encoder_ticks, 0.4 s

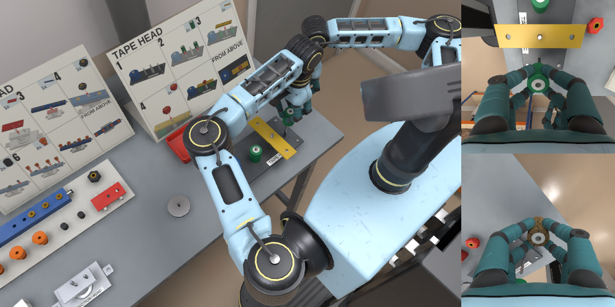R joints 78 64 -83 114 -96 89 2, 435 -258 950, 0 0 -100, -67 -74 0, 9, tips 19 -12 131, 19 13 131, -19 13 130, -19 -12 130. L joints 86 -10 -83 79 85 -97 -92, 372 -142 998, -2 1 -100, 100 0 -2, 7, tips 19 11 130, 19 -12 130, -19 -11 130, -19 12 130. Torso joints 717. Base. Camera 14 370 1816, 39 -32 -87, -64 -77 0
2939,2772,1107,3344,952,3063,2073,9,19,-12,131,19,13,131,-19,13,130,-19,-12,130,3025,1935,1098,2944,3019,950,1002,7,19,11,130,19,-12,130,-19,-11,130,-19,12,130,717,0,0,2048

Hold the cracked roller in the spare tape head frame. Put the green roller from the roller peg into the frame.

2939,2773,1107,3344,952,3062,2073,0,18,-7,128,19,4,127,-19,4,127,-19,-3,127,3016,1932,1091,2941,3007,963,999,0,18,6,128,19,-3,127,-19,-3,127,-19,3,126,717,0,0,2048
